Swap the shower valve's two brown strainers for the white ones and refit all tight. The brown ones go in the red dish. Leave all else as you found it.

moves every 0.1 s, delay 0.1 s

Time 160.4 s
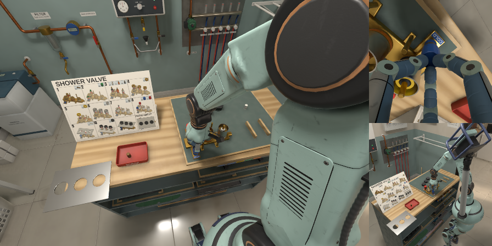C552 R515647332500600500408500460008t500487646i511506646m490506646e538518282 E483552

R500506499499556500500i491495495m509495495
R499505499500556500500t500498502i503502502m497502502
R498504498500557500500t500495504
R499504498499557500500t500494504
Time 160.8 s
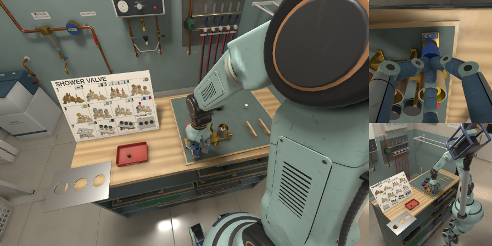C552 R515648332500600500409500541000t500492644i507504644m493504644e538518282 E483552

R499505499499558500500t500493504i504502503m496503503
R499505499500557500500t500492504i505502503
R499505499500557500500t500491504i505503503m495503503
R499506499500557500500t500491504i506503503
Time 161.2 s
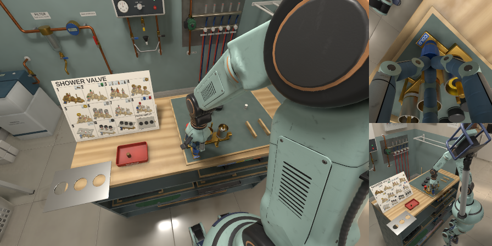C552 R515648332500600500469500595002t500492645i508504645m492504645e538518282 E483552

R499506499500557500500t500490504m494503503
R499506499500556500500t500489504i507504503m493504503
R499506499500557499500i508504503
R499506500500557499500t500489504m492503503
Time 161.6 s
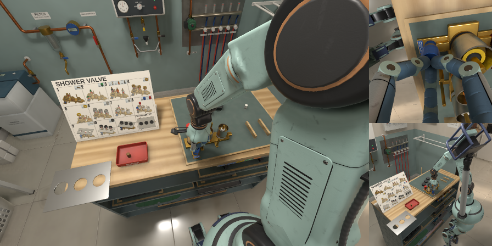C552 R515648332500600500550500587003t500490645i508505645m492506645e538518282 E483552

R499506500500557500500t500489505i508505504m492503504
R499506500500556500500t500489505
R499506500500556499500t500489505m492502504
R499506500500558499500t500489505
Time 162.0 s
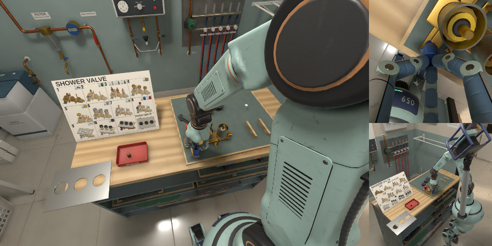C552 R515647332500600500597500522007t500489646i510505646m491507646e538518282 E483552

R499507500500557500500t500489504m492502503
R500507500500556500500t500489504m492501503
R500507500500553499500i506505503m491501503
R499507500499534499500t500489504
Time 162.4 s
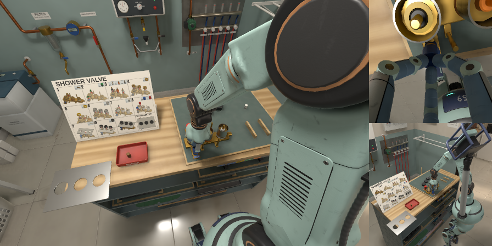C552 R515647332500600500582500442009t500488646i511505646m490507646e538518282 E483552

hold
Rm492501503
R499507500500501500500
hold
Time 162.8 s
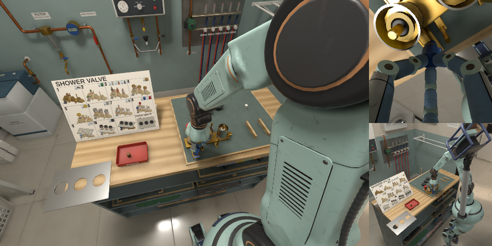C552 R515647332500600499562500421010t500487646i512505646m489507647e538518282 E483552

Ri505506503
R499506500
R499499500
R499493500500497500500i504507503
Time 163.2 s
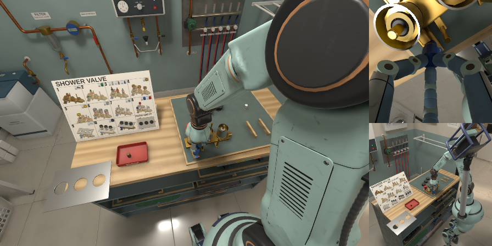C552 R515647332500600500561500421013t500484648i512506647m488506647e538518282 E483552

R500493500500478500500t500503499i502504502m497501501
R501496500500457500500t500509497i497497498m504499498
R500500500499447500500t500509497i496495498m506499498
R499500500499444500500i496495498m506499498
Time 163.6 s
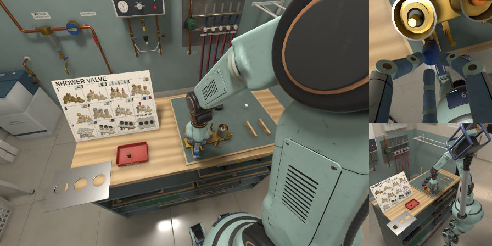C552 R515645331500600499593499463015t500485648i514509648m486507648e539517280 E483552

R500500500500444501500t500502499
R500500500500444501500
R500501500500443501500
R500501500500444500500
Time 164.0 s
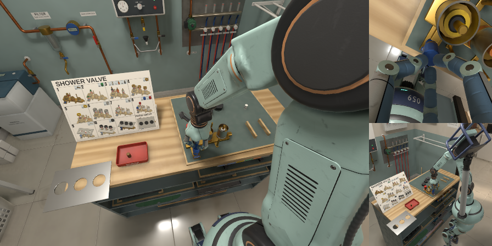C552 R515645331500600500594500535010t500487647i511506647m489507647e539517280 E483552

R500500500500445500500
R500500500499445500500
R500500500499444501500
R500500500500445501500
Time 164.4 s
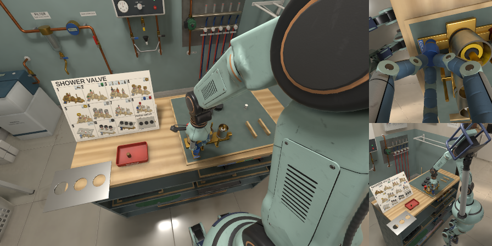C552 R515645331501600499537500593010t500487647i511506647m489506647e539517280 E483552

R500500500500445501500
R500500500500445500500
R500500500500444500500
R500500500500444500500
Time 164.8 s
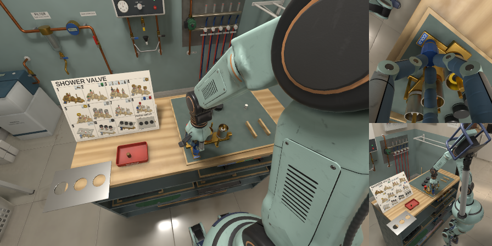C552 R515645331500600500457500590010t500487647i511506647m489506647e539517280 E483552

R500501500499444500500
R500501500499444500500
R500500500500445501500
R500500500500444501500
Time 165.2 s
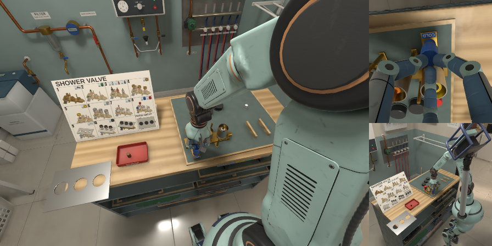C552 R515645331500600499404501528010t500487647i511506647m489506647e539517281 E483552

R500500500500445500500
R500500500500445500500
R500500500500443500500
R500500500500444501500
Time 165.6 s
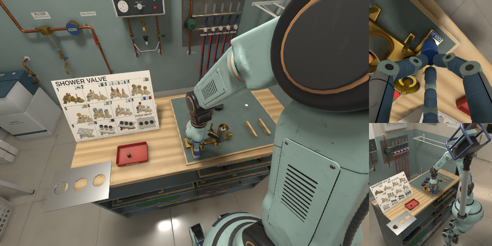C552 R515645331500600500421500439010t500487647i511506647m489506647e539517280 E483552

R500500500500445501500
R501500500500444500500
R500500500500445500500
R500501500500447500500
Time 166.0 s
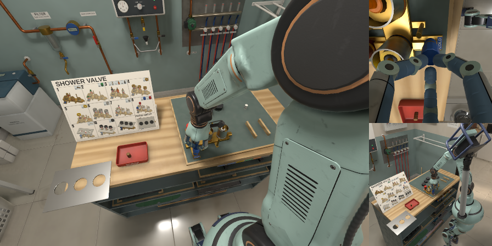C552 R515645331500600500481500402010t500487647i511506647m489506647e539517280 E483552

R500508500500468500500
R500514499500492500500
R500510500500521500500
R500507500500544500500
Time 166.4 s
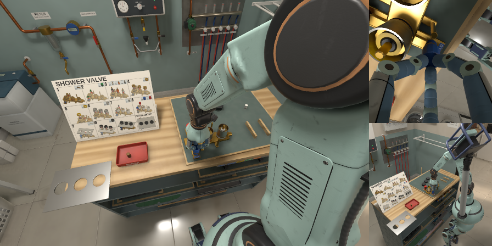C552 R515647332500600500514500401009t500488646i511506646m489506646e538518282 E483552

R500507500500555500500i500501500
R500507499499557500500
R500507499499556499500
R500507499499556499500
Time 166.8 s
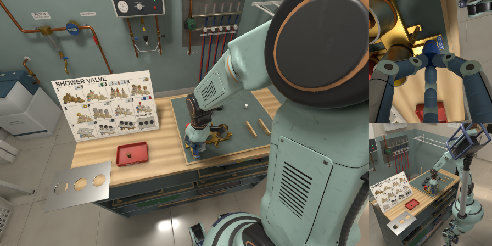C552 R515648332500600500440500420009t500487646i511506646m490506646e538518282 E483552

R500507499500557500500t500500501
R500507498500556500500i500502501m499500501
R500507498499557500500
R499507498499557500500m499500501
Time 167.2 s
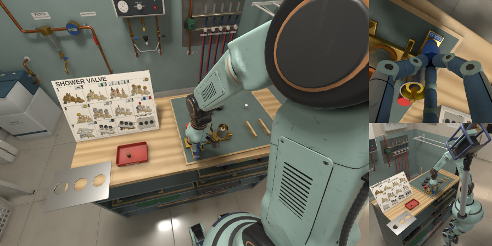C552 R515648332500600501400500491008t500488646i511506646m490506646e538518282 E483552

R499507499499556500500m499500501
R499507499499557500500
R499507499499557500500
R498507499500557500500i501502501m499500501
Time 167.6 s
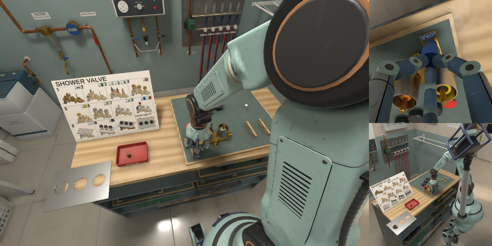C552 R515648332501600500426501567008t500488646i510506646m489506646e538518282 E483552

R498507499500557500500
R498507499500557500500
R498507499500558500500t500499501
R498507500500556500500
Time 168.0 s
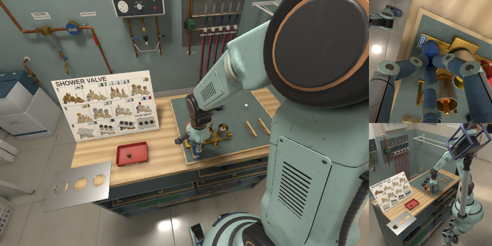C552 R515648332501600500500500600008t500488646i510506646m489506646e537518283 E483552

R498507500500557500500
R498507500500557500500t500498501i502502502
R499507500500556500500
R499507500501556500500i503502502m499499501
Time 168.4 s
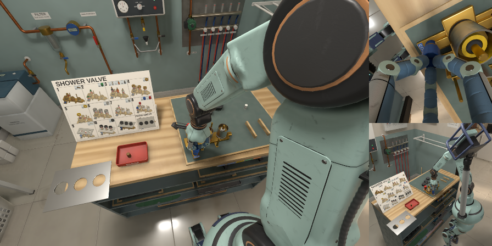C552 R515648332500600499580500560008t500489646i510506646m489507646e538518283 E483552

R499507500500557500500t500497501
R499507500500558500500i503502502
R499507501500557499500t500497502
R499507500500556499500i503502502
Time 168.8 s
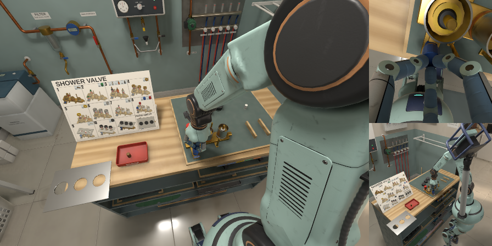C552 R515648332500600500600500490008t500488646i510506646m489507646e538518282 E483552

R499507500500556500500t500497502
R500507500500553500500
R500507500500534499500t500496502i503502502
hold
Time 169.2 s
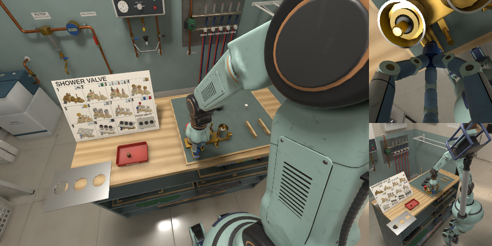C552 R515648332500600500565500424008t500489647i510506646m489507647e538518282 E483552

R500507500499503500500t500496502i504502502
Rt500495502m498498502
hold
R500506500m498498501
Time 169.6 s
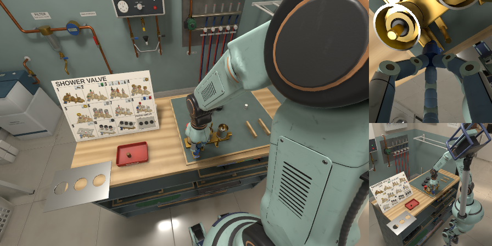C552 R515648332500600500561500421008t500488647i511506647m490506647e538518283 E483552

R500499500
R500493501500497499500
R500493501500477500500t500498500m499500500
R500496500500456501500t500502499i498499499m501501499
R500499500500447501500t500503498
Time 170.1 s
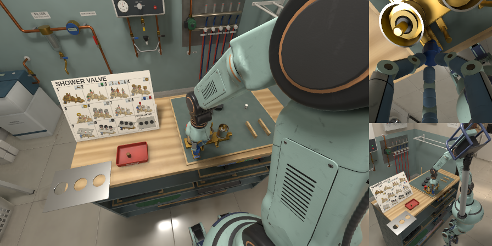C552 R515646331500600499572499430014t500484648i514508648m488505647e539517281 E483552

R500500500500445500500t500503499
R500500500500444500500i498499499m500501500
R500500500500444500500
R500500500500444501500
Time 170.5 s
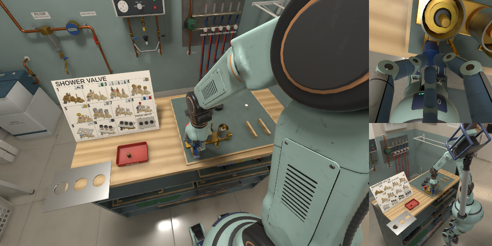C552 R515645331500600500600500504010t500487647i512507647m489506647e539517280 E483552

R500500499499446501500
R500500500499444500500
R500501500500444500500
R500501500500445501500
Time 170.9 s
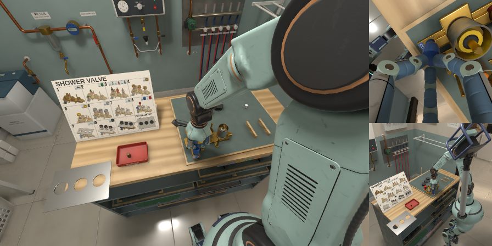C552 R515645331500600499564500577009t500487647i511506647m489506647e539517280 E483552

R500500500500444501500
R500500500500445500500
R500500500500445500500
R500500500499445500500
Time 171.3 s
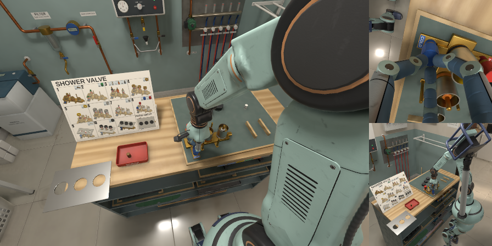C552 R515645331500600500486500599009t500487647i511506647m489506647e539517280 E483552

R500500500499445500500
R500501500500444501500
R500500500500443501500
R500500500500445500500
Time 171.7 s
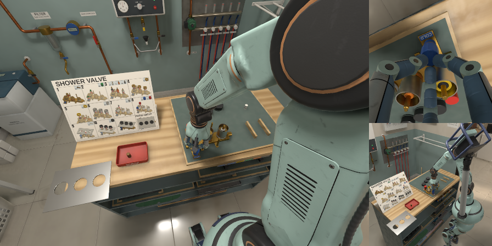C552 R515645331500600499417500556009t500487647i511506647m489506647e539517281 E483552

R500500500500445500500
R500500500500444500500
R500500500500444500500
R500500500500444501500
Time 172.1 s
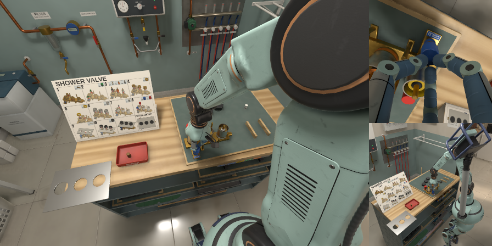C552 R515645331500600500405500467009t500487647i511506647m489506647e539517280 E483552

R500500500500444501500
R500500500500445500500
R500500500500445500500
R500501500500445500500
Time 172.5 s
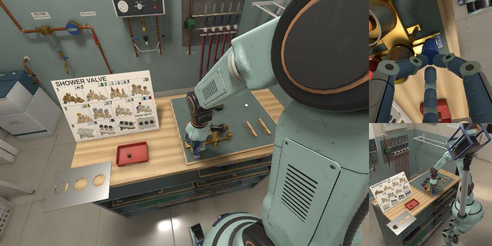C552 R515645331500600500452500412009t500487647i511506647m489506647e539517280 E483552

R500502500500448500500
R500508499500468500500
R500513499500493500500
R500510500500520500500
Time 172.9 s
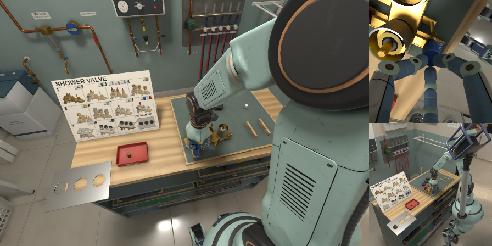C552 R515647331500600500518500402009t500487647i511506647m489506647e538518282 E483552

R500506500500541500500
R500506500500552500500
R500506500499553500500
R500506500499554500500
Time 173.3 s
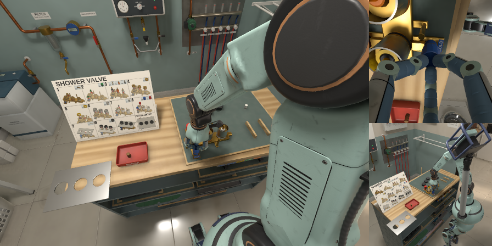C552 R515648332500600500471500404008t500488646i511506646m490507646e538518282 E483552

R500506499499554499500t500499501
R500506499500554499500i500501501
R500506499500554500500
R500506499499554500500m499500501
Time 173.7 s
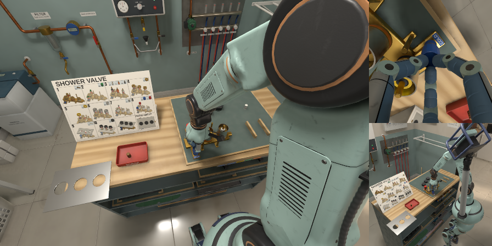C552 R515648332500600500412501453008t500488646i511506646m490506646e538518282 E483552

R500506499499553500500t500499501i501501501
R500506499499555500500m499500501
R499506498500554500500
R499507498500553500500
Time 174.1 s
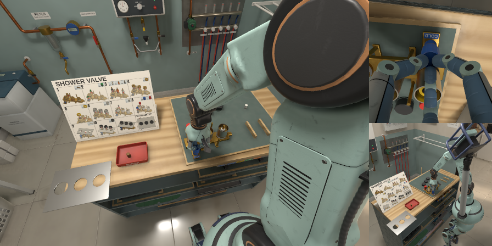C552 R515648332500600500405500530008t500488646i510506646m490506646e538518283 E483552

R499507498499554500500i502502501
R499507499499554500500m499500501
R499506499500554500500t500498501
R500506499500554500500m497499502
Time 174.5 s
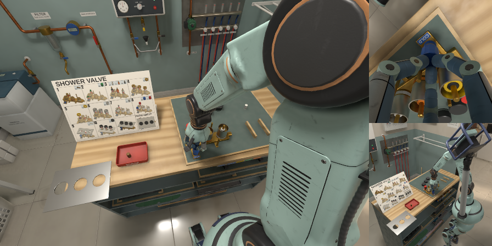C552 R515648332500600500453500588007t500489646i511504646m491507646e538518283 E483552

R500506499500553500500t500497502i501504502
R500506499499554500500t500496502m496498502
R500506499499553500500i501505502m495498502
R500507499500555500500m494497502
